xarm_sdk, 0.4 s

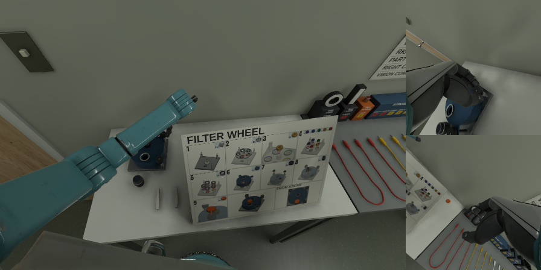R 468 -439 343, 0 0 -100, 92 39 0, 34, tips 15 22 125, 24 72 125, 6 71 125. L 526 243 69, 0 0 -100, -19 -98 0, 22, tips 15 -28 125, 23 -65 126, 6 -65 126. Base. Head 10 52. Camera 121 13 621, 60 11 -79, 18 -98 0
right.set_servo_cartesian([467.8, -438.7, 342.9, 179.8, -0.1, 112.7])
right.set_gripper_position(305)
right.move_thumb(15.2, 22.0, 124.6)
right.move_index(24.2, 71.7, 125.5)
right.move_middle(6.1, 71.2, 125.2)
left.set_servo_cartesian([525.8, 243.3, 69.0, -179.9, 0.0, -10.7])
left.set_gripper_position(196)
left.move_thumb(14.9, -28.3, 124.7)
left.move_index(23.5, -65.5, 125.7)
left.move_middle(6.1, -65.4, 125.5)
base.move(0.0, 0.0, 0.0)
head.move(10.3, 52.1)

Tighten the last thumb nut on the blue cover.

right.set_servo_cartesian([467.5, -438.3, 343.1, 179.8, -0.1, 112.7])
right.move_thumb(15.4, 22.1, 124.3)
right.move_index(23.8, 71.6, 125.2)
right.move_middle(6.2, 71.0, 125.2)
left.set_servo_cartesian([525.3, 244.6, 67.9, -180.1, 0.3, -43.8])
left.set_gripper_position(34)
left.move_thumb(15.1, -37.0, 122.2)
left.move_index(23.7, -59.9, 124.1)
left.move_middle(6.1, -60.4, 123.9)
base.move(0.1, -0.1, 0.0)
